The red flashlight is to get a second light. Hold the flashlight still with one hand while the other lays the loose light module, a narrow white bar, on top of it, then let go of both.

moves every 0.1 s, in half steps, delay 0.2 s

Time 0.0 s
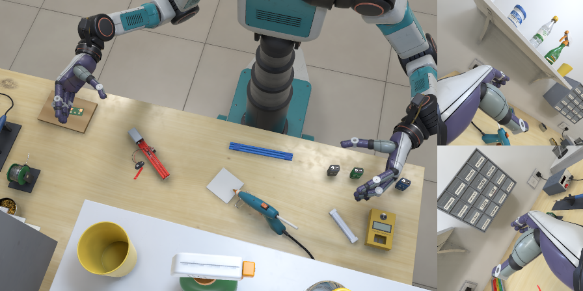C568 R410746378542498410410513458093t515490622i521603619m504605623r487605619l472601598e462785483 L564735332401510488490513599093t515510622i521397619m504395623r487394619l472399598e630777429

hold
Lm500501500
Li498500500m500515501r500508502l500502501
Li496500500m500539494r500536501l501519507
Li495500500m501557477r501558485l504543503
Lm502551466r503560464l509560482
Lm502529471r504538462l509548467
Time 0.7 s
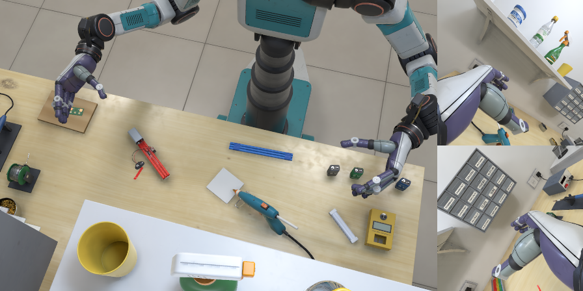C568 R410746378543498410410513458093t515490622i521603619m504605623r487605619l472601598e462785483 L564735332401510488490513599085t515510622i518397619m504422621r487417622l472410603e630777429

Lm501511484r503516472
Lm501503493l503507484
hold
Rm500499500 Lr500501498l501501498
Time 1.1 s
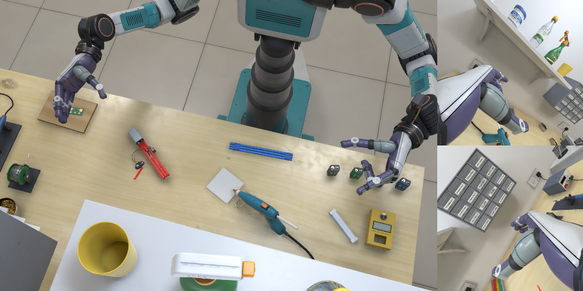C568 R410746378543498410410513458093t515490622i521603619m504605623r487605619l472601598e462785483 L564735332401510488490513599065t515510622i516397619m506463589r491468582l481466574e630777429

Ri498500500m500485501r500493502l500498501 Lr500500498
Ri496500500m500461494r500464501l501481507
Ri495500500m501442477r501442485l504457503 Lr500500499
Rm502449466r503439464l509440482
Rm502471471r504462462l509452467
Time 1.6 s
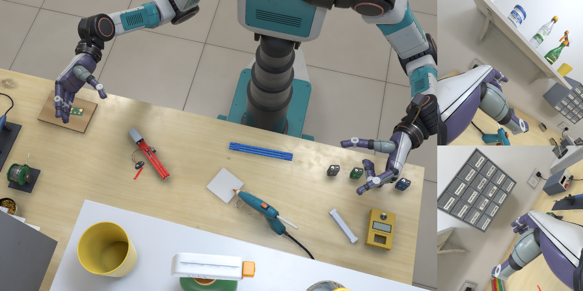C568 R410746378543498410410513458091t515490622i519603619m504588623r487594622l472596601e462785483 L564735332401510488490513599065t515510622i516397619m507463587r491468578l481468571e630777429

Rr503484472
Rm501497493l503493484
hold
R508508503502494514500t500504500i499497501r500500497l501499498 L505516493497506493500t500496500i499503501
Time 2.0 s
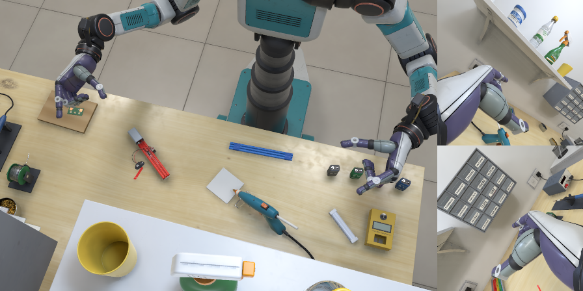C568 R410746378542498410410513458065t515490622i516603619m506538590r491533584l480534577e462785483 L564735332401510488490513599065t515510622i516397619m507463587r491469578l481468571e630777429

R521522507506486537500t500508500i499494502r500500498 L511542481495518481500t500492500i499506502
R527528510508480552500t500510500i499491503 L515560472492526472500t500490500i499509503
R527530510509478556500t500511500i500490503 L515564468489532468500t500489500i500510503
R525530510509478556500t500511500i500490502 L513564470487534464500t500489500i500510502
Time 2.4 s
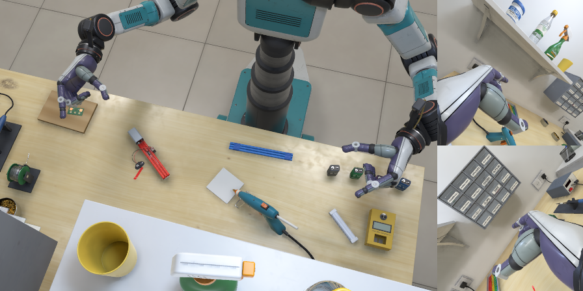C568 R412748378547506412412502453060t515494622i515600619m507536587r491532579l481532571e461784487 L565739331402516494497516599060t515506622i515400620m507463587r491469578l481468571e632776427

R525528508509478556500t500511500i500490502e490490513 L510562473488536462500t500489500i500511502
R523526508509478556500i500492501m500499499r500499498l501500499 L510560477487536464500t500490500i500511501
R523524508509478556500t500496500i500501500m499500500r500500499l501500500 L507562481487534464500t500493500i500510501
R523526508510478554500t500497500i499500500 L504562485488534462500t500494500
